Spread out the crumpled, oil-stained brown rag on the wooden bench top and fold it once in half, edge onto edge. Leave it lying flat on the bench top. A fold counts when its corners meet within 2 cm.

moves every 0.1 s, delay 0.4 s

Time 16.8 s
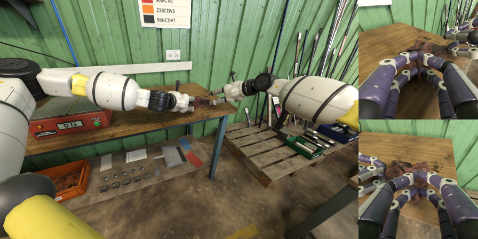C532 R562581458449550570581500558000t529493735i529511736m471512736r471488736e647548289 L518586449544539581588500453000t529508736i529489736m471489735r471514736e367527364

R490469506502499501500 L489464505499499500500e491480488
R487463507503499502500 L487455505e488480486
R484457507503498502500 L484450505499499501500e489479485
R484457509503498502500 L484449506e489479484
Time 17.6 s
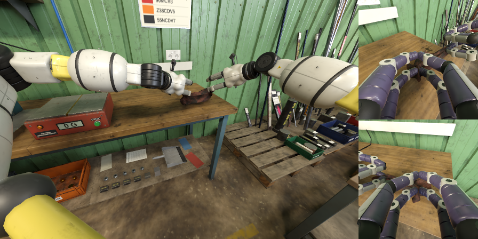C532 R554552462444544570578501562000t529493735i529511736m471512736r471488736e637540293 L509554453543540581588500453000t529507735i529489736m471489735r471513736e360514355

R466465524506503504500 L469464517506492497500e489498492
R467470527507504504500 L469470520507492497500e490501494
R470477530508506504500 L472478524507493498500
R478489530510510505500 L478488526506494498500
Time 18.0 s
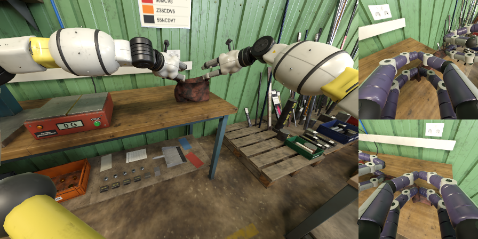C532 R544537469441538572578501563000t529493735i529511736m471512736r471488736e622536298 L500537457538538584591500459000t529507735i529489736m471489735r471513736e355510350

R484497529511514506500 L485496526505496498500
R490502525512515506500 L490501524505498499500
R490506522512514505500 L491505523505498499500
R492509519511512505500 L492509522504498499500m500538479e501508505
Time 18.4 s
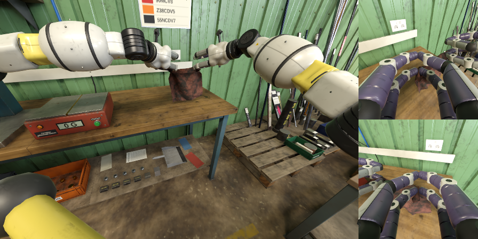C532 R531526482446526580583500556000t529493735i529511736m471512736r471488736e602535303 L486527469530529591595500468000t529507735i529489736m471489735r471513735e352511348

R493513516509509504500 L494513519504499499500e501508505
R496517514507506503500 L495516515503499499500
R495519511504503502500 L496519511
R496518507501500501500 L499517506501500500500
